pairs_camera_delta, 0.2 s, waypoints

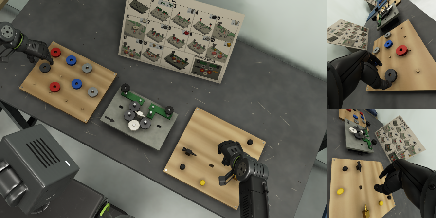R 191 156 1297, -8 36 93, -30 -90 32, 11, tips 13 23 104, 13 56 106, 5 36 63, -8 34 55, -18 33 50. L -449 -172 1480, -5 36 93, -100 -5 -3, 31, tips 13 -9 104, 12 -70 105, 5 -36 62, -9 -34 56, -18 -33 50. Base. Camera 1396, 8 -36 -93

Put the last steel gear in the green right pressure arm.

R: position x=+0 y=+0 z=+0 grip=-1 thumb thumb_x=+0 thumb_y=+0 thumb_z=+0 index index_x=+0 index_y=+0 index_z=+0 middle middle_x=-1 middle_y=+1 middle_z=+0 ring ring_x=+0 ring_y=+0 ring_z=+0 little little_x=+0 little_y=+0 little_z=+0 | L: position x=+0 y=+1 z=+2 rotation rx=+0.1 ry=-0.1 rz=+0.0 grip=+1 thumb thumb_x=+0 thumb_y=+0 thumb_z=+0 index index_x=+0 index_y=+0 index_z=+0 middle middle_x=+0 middle_y=+0 middle_z=+0 ring ring_x=+0 ring_y=+0 ring_z=+0 little little_x=+0 little_y=+0 little_z=+0 | base forward=+0 left=+0 turn_left=+0.0
